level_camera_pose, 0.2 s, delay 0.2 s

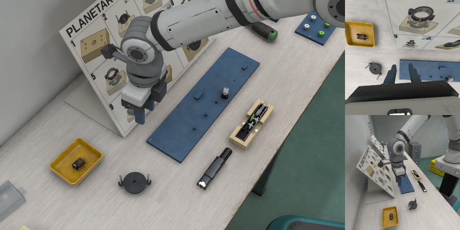R -33 854 626, 0 100 0, 46 0 89, 33. Base. Camera 955, 3 81 59, 100 -3 0
R492714406500600500546500589033 B500500500

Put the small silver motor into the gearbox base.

R512714419500600500540500592033
